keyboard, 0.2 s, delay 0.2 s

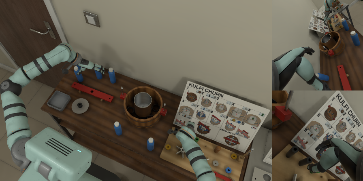R 229 1243 464, 0 100 0, 54 0 84, 46, tips 12 10 104, 18 69 105, 4 69 105. L -277 1058 724, 0 100 0, -100 0 -5, 81, tips 13 26 94, 18 -105 94, 4 -105 95. Base. Camera 1352, -3 86 50, 100 4 0

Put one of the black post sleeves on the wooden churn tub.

R> f21 w1 x8 index 0 2 0 middle 0 3 0
